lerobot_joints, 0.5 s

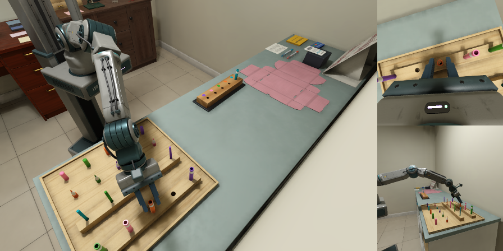R joints 19 68 -30 51 42 37 -21, 754 -419 88, 46 -27 -85, -51 -86 -1, 28. Torso joints 516. Camera 942 -566 657, -30 61 -73, 89 46 2
{"j1.pos": 19.3, "j2.pos": 67.8, "j3.pos": -30.2, "j4.pos": 50.7, "j5.pos": 42.4, "j6.pos": 36.9, "j7.pos": -20.9, "grip.pos": 25, "t1.pos": 516.4}

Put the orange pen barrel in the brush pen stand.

{"j1.pos": 19.0, "j2.pos": 67.9, "j3.pos": -30.6, "j4.pos": 50.7, "j5.pos": 42.1, "j6.pos": 36.7, "j7.pos": -20.6, "grip.pos": 0, "t1.pos": 516.4}
